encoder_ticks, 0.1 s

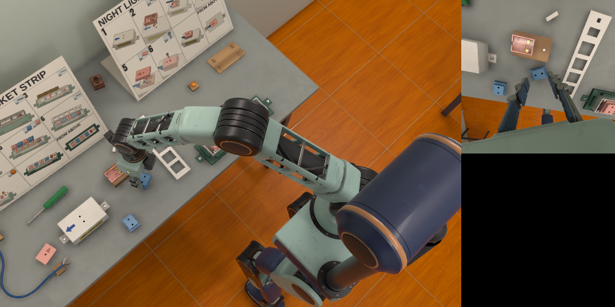R joints -35 46 -4 92 5 42 2, 493 283 68, 0 0 -100, 44 -90 0, 48. Torso joints 386. Base. Camera 26 489 1467, 23 -29 -93, -69 -72 6
1654,2575,1998,3092,2100,2528,2070,48,386,0,0,2048

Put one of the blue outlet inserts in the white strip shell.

1658,2592,2002,3100,2101,2500,2066,48,386,0,0,2048
